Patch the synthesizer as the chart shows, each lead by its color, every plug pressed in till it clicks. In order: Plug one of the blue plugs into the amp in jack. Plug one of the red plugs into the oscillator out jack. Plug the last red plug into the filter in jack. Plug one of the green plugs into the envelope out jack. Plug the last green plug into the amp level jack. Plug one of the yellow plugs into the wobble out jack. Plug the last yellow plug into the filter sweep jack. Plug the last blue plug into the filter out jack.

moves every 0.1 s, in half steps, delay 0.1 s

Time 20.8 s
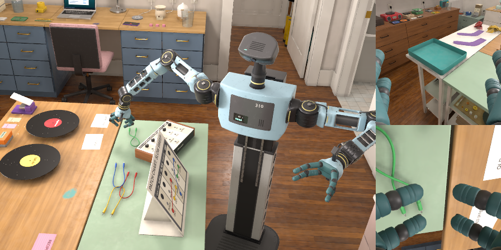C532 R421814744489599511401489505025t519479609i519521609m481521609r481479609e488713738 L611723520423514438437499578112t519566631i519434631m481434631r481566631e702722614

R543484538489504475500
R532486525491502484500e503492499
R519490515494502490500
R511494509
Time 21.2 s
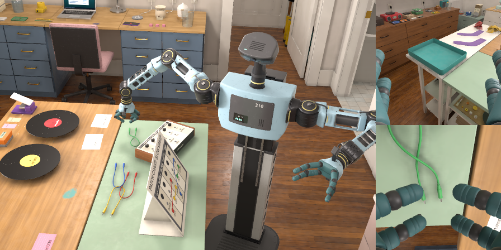C532 R428812749501600506400500507025t519479609i519521609m481521609r481479609e489712738 L611723520423514438437499578112t519566631i519434631m481434631r481566631e702723614

hold
hold
hold
Rt500501507i500496503
Rt500504506
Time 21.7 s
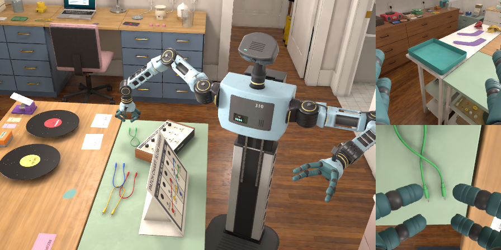C532 R428812750501600506400501508025t519479611i519520610m481521609r481479609e489711738 L610723520423514438437499578112t519566631i519434631m481434631r481566631e702723614

Rt500496507i500496503
Rt500485506i500500503
Rt500481505i500507504
Rt500484504i500511504
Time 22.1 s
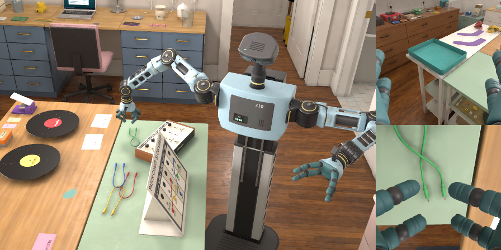C532 R428812750501600506400501507035t519467620i519519614m481521609r481479609e489711738 L610723520423514438437499578112t519566631i519434631m481434631r481566631e702723614

Rt500488503i500511503
Rt500490503i500510503
Rt500491503i500508503
Rt500491502i500506502
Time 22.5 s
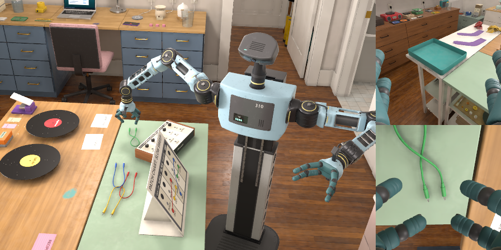C532 R428812750501600506400501507062t519453625i519531618m481521609r481479609e489711738 L610723520423514438437499578112t519566631i519434631m481434631r481566631e702723614

Rt500491502i500505502
Rt500491501i500505502
Rt500491500i500504502
Rt500490500i500504502
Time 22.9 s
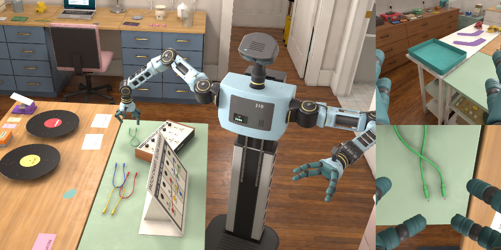C532 R428812750501600506400501507080t519441626i519537620m481521609r481479609e489711738 L610723520423514438437499578112t519566631i519434631m481434631r481566631e702723614

Rt500491499i500504502
Rt500491499i500504502
Rt500491498i500504502
Rt500491498i500504502
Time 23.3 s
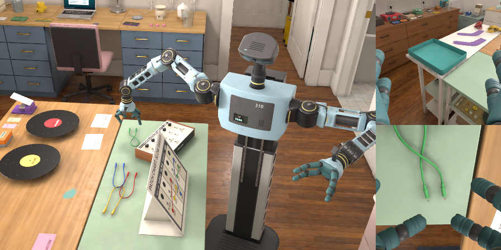C532 R428812750501600506400501507097t519429625i519542623m481521609r481479609e489711738 L610723520423514438437499578112t519566631i519434631m481434631r481566631e702723614

Rt500492497i500504501
Rt500492497i500505501
Rt500492496i500505501
Rt500493496i500504501
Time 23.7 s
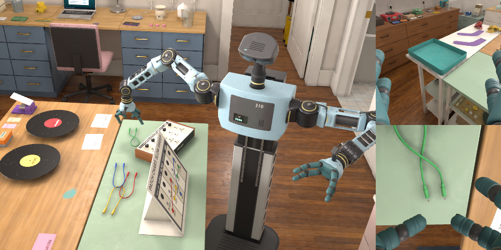C532 R428812750501600506400501507112t519418621i519547624m481521609r481479609e489711738 L610723520423514438437499578112t519566631i519434631m481434631r481566631e702723614

Rt500493496i500504501
Rt500494496i500504501
Rt500495496i500504501
Rt500497498i500504501
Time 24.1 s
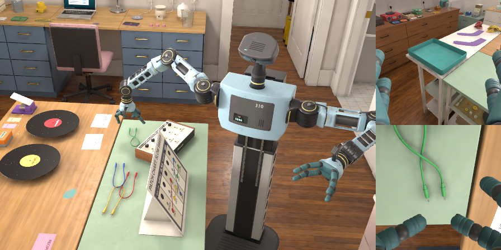C532 R428812750501600506400501507112t519409616i519554626m481521609r481479609e489711738 L610723520423514438437499578112t519566631i519434631m481434631r481566631e702723614

Ri500504501
Rt500498499i500504501
Ri500504501
Ri500505500
Ri500505500
Ri500505500
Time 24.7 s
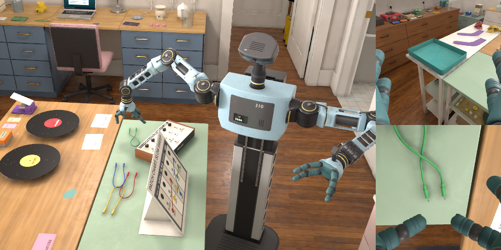C532 R428812750501600506400501507112t519408615i519560627m481521609r481479609e489711738 L610723520423514438437499578112t519566631i519434631m481434631r481566631e702723614

Ri500505500
Ri500505500
Ri500505499
Ri500505499
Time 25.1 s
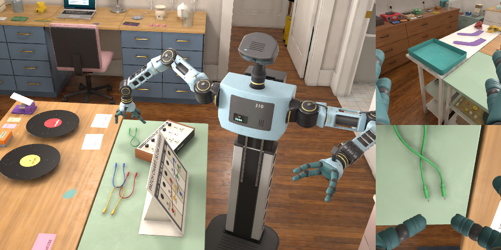C532 R428812750501600506400501507112t519408615i519566626m481521609r481479609e489711738 L610723520423514438437499578112t519566631i519434631m481434631r481566631e702723614

Ri500505499
Ri500505499
Ri500504499
Ri500504499
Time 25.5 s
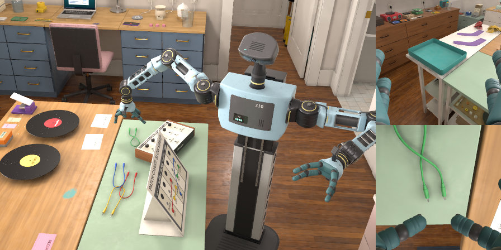C532 R428812750501600506400501507112t519408615i519572625m481521609r481479609e489711738 L610723520423514438437499578112t519566631i519434631m481434631r481566631e702723614

Ri500504499
Ri500504499
Ri500504499
Ri500504499
Ri500504498
Ri500505498
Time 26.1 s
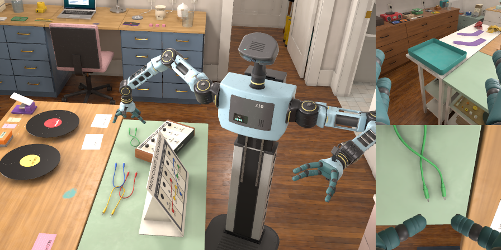C532 R428812750501600506400501507112t519408615i519578623m481521609r481479609e489711738 L610723520423514438437499578112t519566631i519434631m481434631r481566631e702723614

Ri500505498
Ri500504498
Ri500505497
Ri500505497
hold
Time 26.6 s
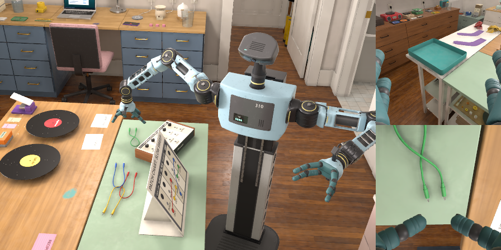C532 R428812750501600506400501507112t519408615i519585620m481521609r481479609e489711738 L610723520423514438437499578112t519566631i519434631m481434631r481566631e702723614

Ri500504497
Ri500504497
hold
Ri500503498
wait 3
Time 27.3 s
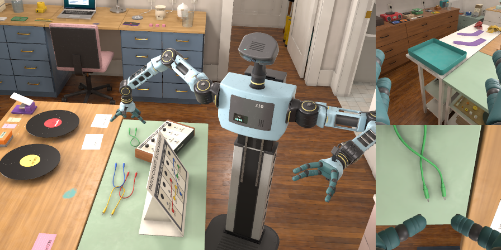C532 R428812750501600506400501507112t519408615i519592615m481521609r481479609e489711738 L610723520423514438437499578112t519566631i519434631m481434631r481566631e702723614

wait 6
R502508505503498499500t500513509i500480512
R500518512507496499500t500538516i500462516
R499532518516492500500
R498544524522490498500t500523505i500477505
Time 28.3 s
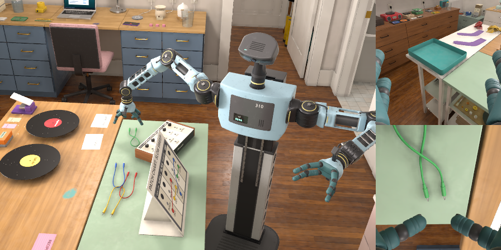C532 R428814751501600509400501506108t519439630i519563630m481521609r481479609e488712737 L611723520423514438437499578112t519566631i519434631m481434631r481566631e702723614

R498552529526488498500t500514501i500485501
R499556531528488499500t500513498i500487500
R499558531530488500500t500513492i500487494
R499556531527490501500t500516485i500486487
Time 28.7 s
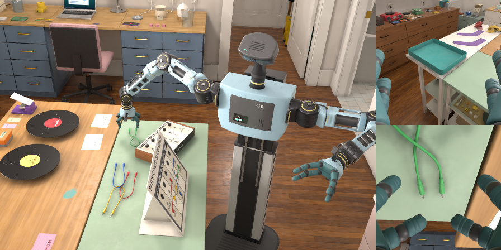C532 R427822756501598522400501500072t519457628i519545630m481521609r481479609e482716733 L610723520423514438437499578112t519566631i519434631m481434631r481566631e702723614

R498550529525490500500t500515484i500483483
R499540522520492502500t500511487i500486485
R498524515513494501500t500509492i500490489
Rt500508496i500492494
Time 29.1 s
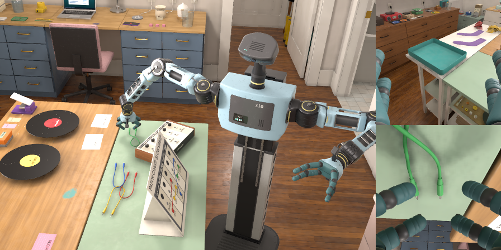C532 R427829760500594533400501496037t519474611i519527612m481521609r481479609e477719728 L610723520423514438437499578112t519566631i519434631m481434631r481566631e702723614

R500504504t500503499i500493497
Rt500503500i500497499
Rt500501500i500499499
Rt500503499i500497498m500497499r500503499
Ri500495498m500496503r500504503
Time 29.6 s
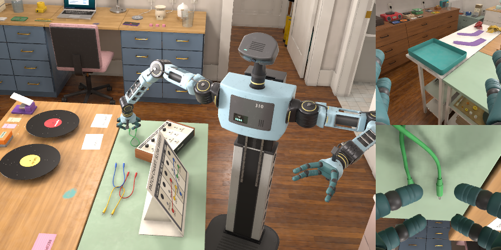C532 R427830760500594534400501495027t519479609i519522609m481521609r481479609e476720728 L610723520423514438437499578112t519566631i519434631m481434631r481566631e702723614

Rt500502499i500496498m500496503r500504503
Rt500501499m500496503r500504503
Rm500495502r500505502
Rm500495503r500505503
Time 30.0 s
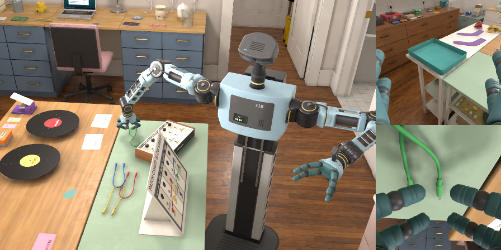C532 R427830760500594534400501495021t519481608i519518607m481516612r481484612e476720728 L610723520423514438437499578112t519566631i519434631m481434631r481566631e702723614

Rm500495502r500505502
Rm500495502r500505502
Rm500495502r500505502
Rm500495502r500505502
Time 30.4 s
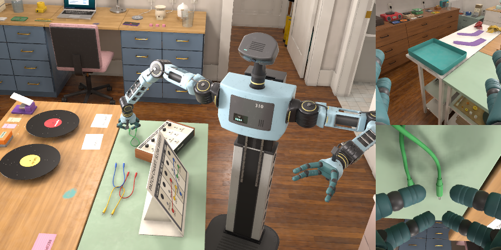C532 R427830760500594534400501495020t519481608i519518607m481510614r481490614e476720728 L610723520423514438437499578112t519566631i519434631m481434631r481566631e702723614

Rm500495502r500505502
Rm500497502r500503502
Rm500499503r500501503
Rm500500503r500500503
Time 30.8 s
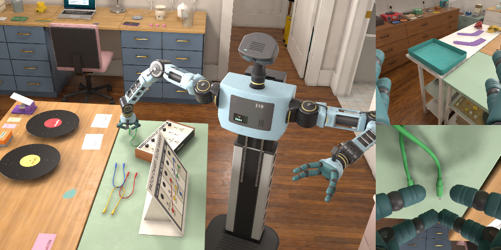C532 R427830760500594534400501495020t519481608i519518607m481508620r481492620e476720728 L610723520423514438437499578112t519566631i519434631m481434631r481566631e702723614

Rm500501503r500499503
Rm500502503r500498503
Rm500502503r500498503
Rm500503503r500497503
Rm500503503r500497503
Rm500503503r500497503
Rm500503503r500497503
Rm500503503r500497503
Rm500503503r500497503
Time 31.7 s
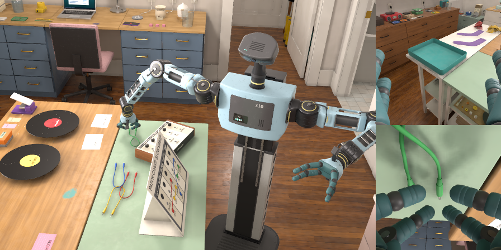C532 R427830760500594534400501495020t519481608i519518607m481514627r481486627e476720728 L610723520423514438437499578112t519566631i519434631m481434631r481566631e702723614

Rm500504503r500496503
Rm500504503r500496503
Rm500504503r500496503
hold
Rm500501501r500499501
hold
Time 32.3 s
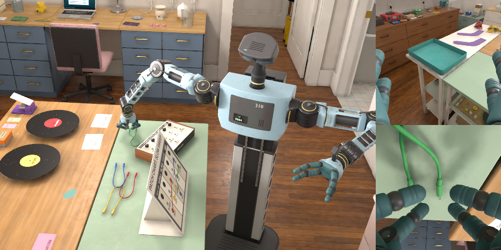C532 R427830760500594534400501495020t519481608i519518607m481519631r481481631e476720728 L610723520423514438437499578112t519566631i519434631m481434631r481566631e702723614

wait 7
R501504498
R501510498
R500518496
R500524496
R500528496
